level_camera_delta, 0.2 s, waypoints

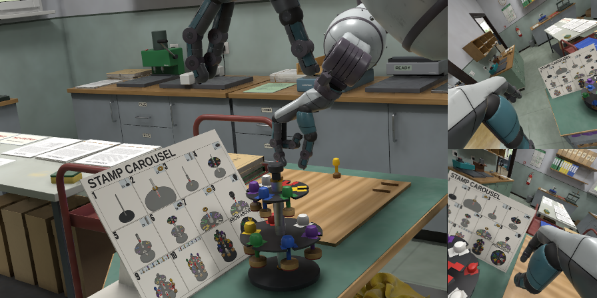R 120 391 1369, -11 98 -14, -81 0 59, 15, tips 21 33 153, 23 83 155, 8 54 93. L 32 100 818, 0 100 0, 93 0 -37, 119, tips 21 14 152, 30 -130 154, 6 -130 154. Base. Camera 590, -2 25 97, 100 10 0

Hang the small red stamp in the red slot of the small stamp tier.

R500510570500500500501t500500500i500500500m500500500 L500500500500500500500 B500500500
